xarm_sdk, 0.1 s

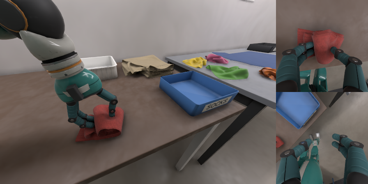R 415 -316 281, 0 1 -100, -20 -98 -1, 55, tips 0 -37 145, 12 35 147, -12 35 147. L 360 147 41, 8 -16 -98, 44 -88 18, 45, tips 0 32 145, 12 -30 146, -12 -30 147. Base. Head 8 35. Camera 195 12 259, 81 11 -57, 14 -99 0
right.set_servo_cartesian([414.6, -315.8, 280.8, -179.6, 0.1, -11.4])
right.set_gripper_position(369)
right.move_thumb(0.0, -36.9, 145.5)
right.move_index(11.5, 35.1, 147.0)
right.move_middle(-11.5, 35.0, 147.1)
left.set_servo_cartesian([360.0, 147.3, 41.2, 169.7, 0.2, 26.8])
left.set_gripper_position(302)
left.move_thumb(0.0, 31.8, 145.3)
left.move_index(11.5, -29.9, 146.4)
left.move_middle(-11.5, -30.2, 146.5)
base.move(0.0, 0.0, 0.0)
head.move(8.0, 35.0)

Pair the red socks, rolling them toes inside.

right.set_servo_cartesian([414.9, -315.9, 281.0, -179.6, 0.1, -11.4])
right.set_gripper_position(370)
right.move_thumb(0.0, -36.8, 145.5)
right.move_index(11.5, 35.2, 147.0)
right.move_middle(-11.5, 34.8, 147.2)
left.set_servo_cartesian([359.3, 150.9, 42.1, 173.4, 0.0, 25.8])
left.set_gripper_position(346)
left.move_thumb(0.0, 34.6, 145.4)
left.move_index(11.5, -33.8, 146.5)
left.move_middle(-11.5, -34.2, 146.5)
